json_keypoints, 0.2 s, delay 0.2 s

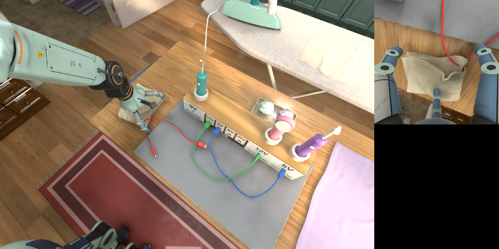R 597 79 50, 25 -6 -97, -87 42 -25, 142, tips 0 -80 147, 75 41 144, -63 37 149. Base. Camera 364 -270 661, 37 25 -89, 51 -86 -3
{"arm": {"points": [567.2, 86.2, 166.0, 667.9, 45.1, 70.4, 526.3, 112.8, 29.7], "thumb": [0.0, -80.3, 146.5], "index": [75.2, 41.3, 144.3], "middle": [-63.2, 37.0, 148.8]}, "base": [0.0, 0.0, 0.000]}

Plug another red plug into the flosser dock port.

{"arm": {"points": [559.7, 73.5, 170.6, 658.8, 37.2, 74.7, 527.0, 106.3, 35.8], "thumb": [0.0, -75.1, 146.5], "index": [65.8, 38.0, 146.6], "middle": [-64.4, 37.3, 146.6]}, "base": [0.0, 0.1, 0.000]}
